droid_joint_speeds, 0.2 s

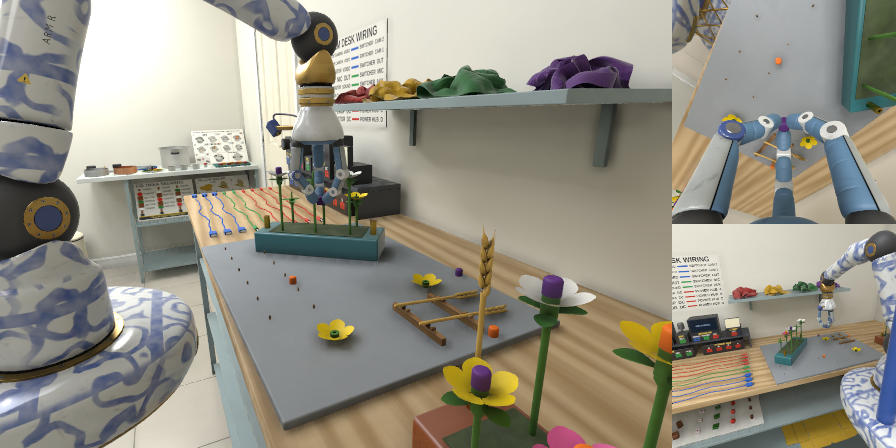R joints -41 13 -35 104 8 66 -6, 460 74 185, -1 -1 -100, 99 16 -1, 9, tips 0 -12 146, 10 6 146, -12 7 146. Torso joints 538. Base. Camera 222 -549 323, 38 88 -28, 92 -40 -3

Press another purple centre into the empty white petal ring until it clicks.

[0.08, 0.35, 0.17, -0.83, 0.15, 0.49, -0.22, 1.00, 0.000, 0.000, 0.000, 0.000, 0.000, 0.000, 0.000, 0.000, 0.000, 0.000, 0.000, 0.000, 0.00]
